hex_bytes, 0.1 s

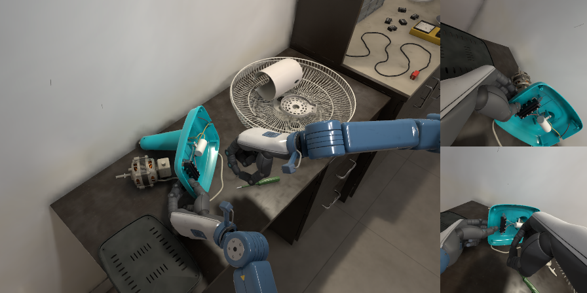R 64 773 573, -33 94 -9, -69 -17 71, 0, tips 24 55 155, 26 75 157, 9 61 102, -14 57 90, -30 56 82. L -79 821 570, -12 18 98, 93 -32 17, 4, tips 23 -56 174, 33 -81 177, 9 -81 177, -14 -61 80, -31 -59 72. Camera 1636, 1 75 66, 100 -2 0

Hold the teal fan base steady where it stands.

8478577ED7B38228E0FFF800800800800800800800800800800800800800800800800800800800800800FF0800800800800800800800800800800800800800800800
